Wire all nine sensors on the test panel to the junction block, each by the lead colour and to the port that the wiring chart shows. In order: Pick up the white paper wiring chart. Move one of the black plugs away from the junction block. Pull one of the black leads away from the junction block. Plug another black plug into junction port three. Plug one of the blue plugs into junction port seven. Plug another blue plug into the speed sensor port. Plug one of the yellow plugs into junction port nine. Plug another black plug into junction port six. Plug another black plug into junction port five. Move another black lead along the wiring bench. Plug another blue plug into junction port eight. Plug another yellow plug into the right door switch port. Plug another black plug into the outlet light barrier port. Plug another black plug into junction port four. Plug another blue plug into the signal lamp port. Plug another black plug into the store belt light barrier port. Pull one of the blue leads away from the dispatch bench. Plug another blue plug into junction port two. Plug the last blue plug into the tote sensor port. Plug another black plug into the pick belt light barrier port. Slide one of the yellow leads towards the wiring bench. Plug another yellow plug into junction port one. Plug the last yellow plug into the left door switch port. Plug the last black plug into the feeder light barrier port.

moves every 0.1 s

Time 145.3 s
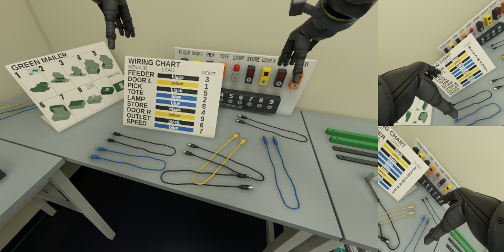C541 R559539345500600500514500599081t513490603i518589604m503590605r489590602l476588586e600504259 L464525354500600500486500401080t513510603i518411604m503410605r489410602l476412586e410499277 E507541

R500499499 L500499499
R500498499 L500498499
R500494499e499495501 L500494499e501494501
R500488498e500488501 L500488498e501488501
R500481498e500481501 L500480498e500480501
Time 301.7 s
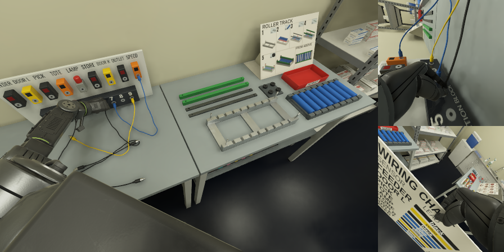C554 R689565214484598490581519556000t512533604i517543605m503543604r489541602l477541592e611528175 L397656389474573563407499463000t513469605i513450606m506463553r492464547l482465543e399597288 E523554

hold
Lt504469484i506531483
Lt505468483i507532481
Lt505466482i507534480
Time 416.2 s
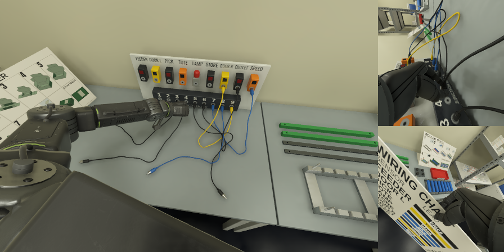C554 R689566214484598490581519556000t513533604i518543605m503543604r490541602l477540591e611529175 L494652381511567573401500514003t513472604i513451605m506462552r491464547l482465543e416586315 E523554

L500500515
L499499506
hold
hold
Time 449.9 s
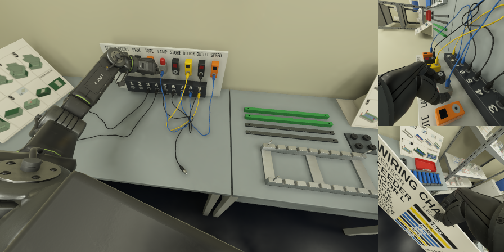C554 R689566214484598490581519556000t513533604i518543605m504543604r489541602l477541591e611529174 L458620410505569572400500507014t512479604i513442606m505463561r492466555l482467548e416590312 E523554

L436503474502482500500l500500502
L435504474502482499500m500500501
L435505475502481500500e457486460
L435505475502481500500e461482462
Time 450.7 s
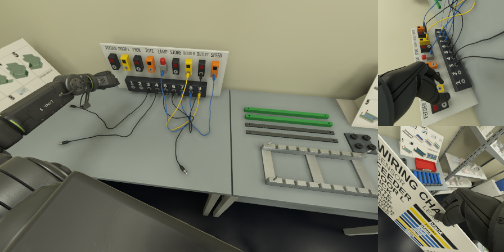C554 R690565214484598490581519556000t513533604i518543605m504543604r489541602l477541591e612529175 L414623394473565571407500464014t512479604i513442606m505463562r492466555l482467550e388579287 E523554

L434504476502481501500
L433505476502481502500
L432506475502480502500
L431506475502480502500
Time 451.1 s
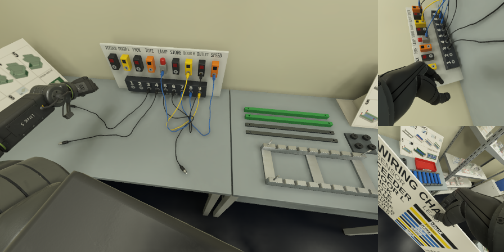C554 R690565214484598490581519556000t513533604i518543605m504543604r489541602l477541591e612529175 L395624387460563566415501447014t512479604i513442606m505463562r492466555l482467550e384580275 E523554

L430506475502479502500
L431506475502479502500e503515477
L431507475501479502500e504513480
L432507475501480502500
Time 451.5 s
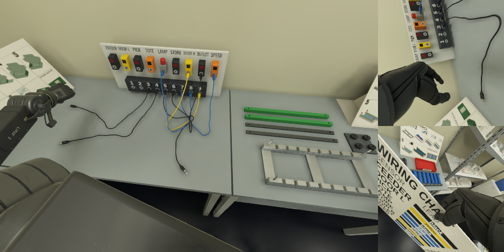C554 R690565214484598490581519556000t513533604i518543605m504543604r489541602l477541591e612529175 L372625379444561556429501429014t512479604i513442606m505463562r492466555l482467550e385585266 E523554

L431507475501480502500
L432507475501480502500
L432508475501480503500e505510497
L439507477500482502500
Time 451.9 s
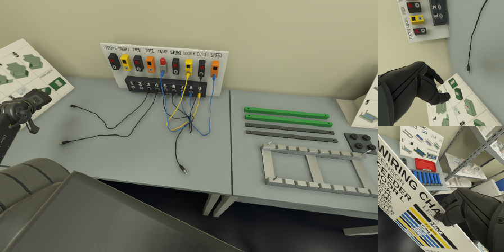C554 R690565214484598490581519556000t513533604i518543605m504543604r489541602l477541591e612530175 L346627370431559542449501414014t512479604i513442606m505463562r492466555l482467550e386588263 E523554

L450507481500485502500
L465505487500489501500
Rr502494497 L480504492500493501500
hold
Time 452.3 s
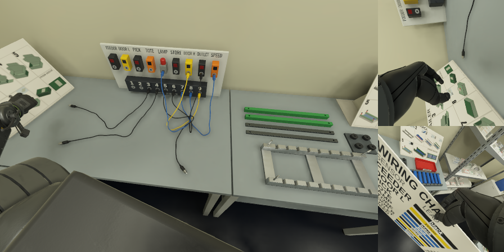C554 R690565214484598490581519556000t513533604i518543605m504543604r489541602l477541591e612529175 L335628366426558534459501409014t512479604i513442606m505463562r492466555l482467550e387589264 E523554

hold
hold
hold
hold
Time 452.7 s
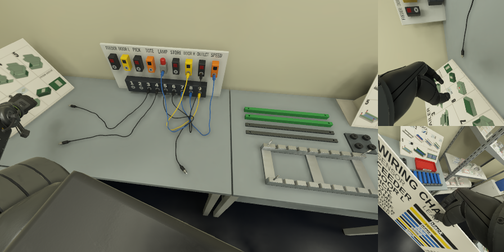C554 R690565214484598490581519556000t513533604i518543605m504543604r489540602l477541591e612529175 L335628366425558533460500408014t512479604i513442606m505463562r492466555l482467550e387590264 E523554

hold
L499501500
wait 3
L500500500
L504499504503502500500
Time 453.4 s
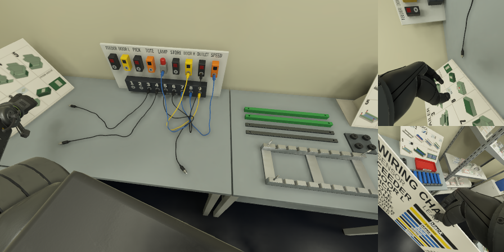C554 R690565214484598490581519556000t513533604i518543605m504543604r489540602l477541591e612529175 L335628366425558533460500408014t512479604i513442606m505463562r492466555l482467550e387590264 E523554

L511495510508505500500
L520489516514508500500e503506497
L526481521520509501500e506510496
L529473523527508502500e509514496
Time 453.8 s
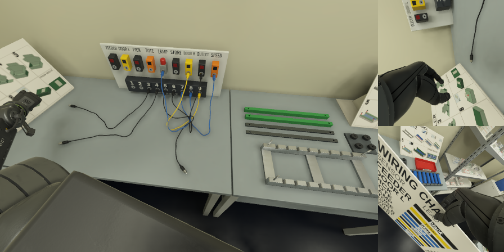C554 R690565214484598490581519556000t513533604i518543605m504543604r489540602l477541591e612529175 L339626370427554543454509411014t512479604i513442606m505463562r492466555l482467550e389592264 E523554

L527466520532503504500
L520462512534495504500e512518495
L511465501532485503500e514520494
L501476488527475499500e516521495
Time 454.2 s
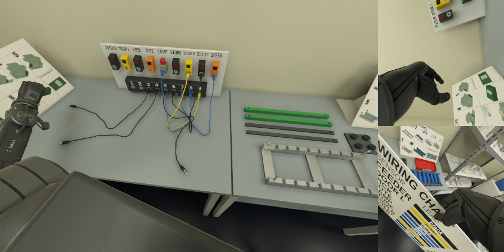C554 R690565214484598490581519556000t513533604i518543605m504543604r489540602l477541591e612529175 L348612376425529560454542422014t512479604i513442606m505463562r492466555l482467550e393598262 E523554

L494493477517466495500e518521496
L492515468505462489500e520522497
L497536463492463484500e520522498
L507553462481467479500e520520499
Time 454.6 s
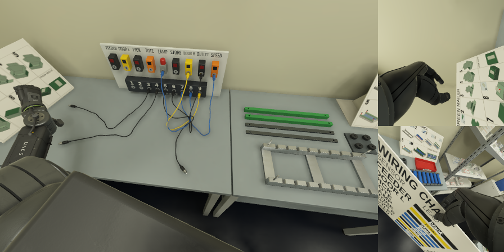C554 R690565214484598490581519556000t513533604i518543605m504543604r489540602l477541591e612529175 L346614366410531529492554416014t512479604i513442606m505463562r492466555l482467550e398605261 E523554

L519561464474475476500e519518500
L530562468470483475500e517515501
L536555474471491476500e515512501
L535544480475496479500e512509501
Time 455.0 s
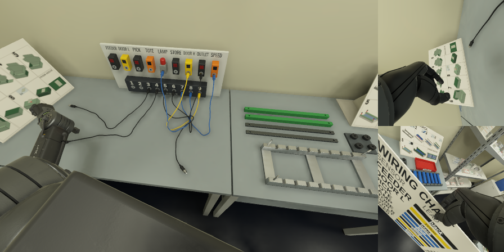C554 R690565214484598490581519556000t513533604i518543605m504543604r489540602l477541591e612530175 L354635354419558494524523406014t512479604i513442606m505463562r492466555l482467550e404610260 E523554

L528530486481499484500e508506501
L517518491488500490500e504504501
hold
hold
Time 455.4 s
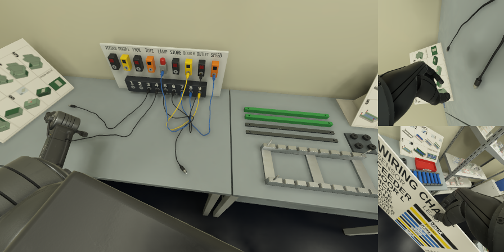C554 R690565214484598490581519556000t513533604i518543605m504543604r489540602l477541591e612529175 L362643350427566483526503404014t512479604i513442606m505463562r492466555l482467550e406612261 E523554

hold
hold
L499508500
L499517500
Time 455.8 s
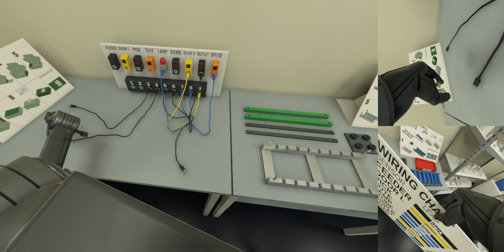C554 R690565214484598490581519556000t513533604i518543605m504543604r489540602l477541591e612529175 L362643350428567482526503404014t512479604i513442606m505463562r492466555l482467550e407612261 E523554

L499529500
L498536500501501500500
L498535500
L499529499
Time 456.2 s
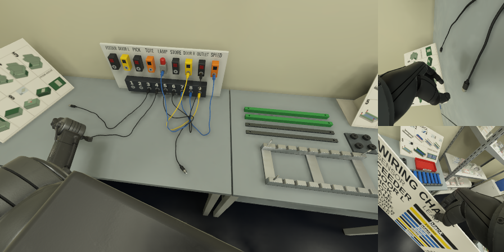C554 R690565214484598490581519556000t513533604i518543605m504543604r489540602l477541591e612529175 L362654350427567483526503403014t512479604i513442606m505463562r492466555l482467550e410614262 E523554

L499517499
L500508499500500499500
Ri497479488r502493496
L499501500
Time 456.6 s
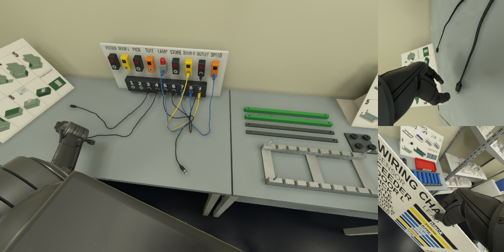C554 R690565214484598490581519556000t513533604i518543605m504543604r490540602l477541591e612529175 L362658350428567483526503403014t512479604i513442606m505463562r492466555l482467550e411615262 E523554

hold
Rr500495497
L497504499
L493511499500499500500
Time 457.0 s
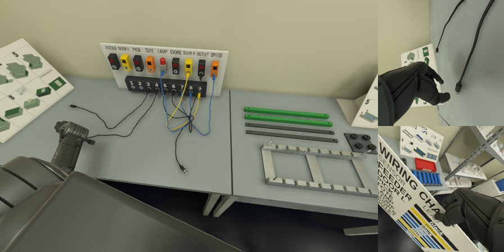C554 R690565214484598490581519556000t513533604i518543605m504542604r490540602l477540591e612529175 L362658350428567483526503403014t512479604i513442606m505463562r492466555l482467550e411615262 E523554

L491518498
L491522498500499500500
L493522498500499500500
L495520499
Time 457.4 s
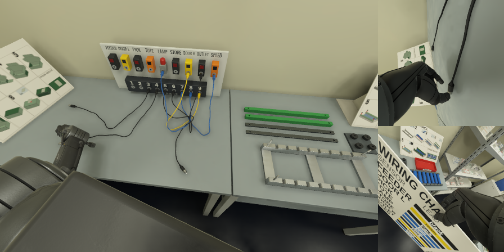C554 R690565214484598490581519556000t513533604i518543605m504542604r489540602l477540591e612529175 L359665349428567482527503404014t512479604i513442606m505463562r492466555l482467550e412616264 E523554

L497514500
L499508499
hold
hold
